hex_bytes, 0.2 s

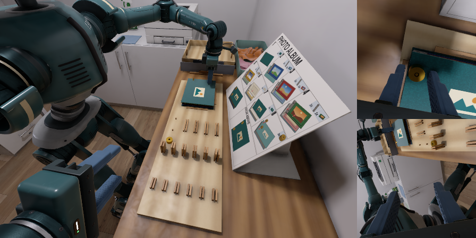R -118 252 138, 17 47 87, -9 89 -46, 51. L 142 415 682, 0 100 0, -20 0 -98, 34. Base. Camera 1316, -1 71 71, 100 2 0

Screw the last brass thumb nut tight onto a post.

8008008008008008008A78007FE7F9800800800AE2800800800
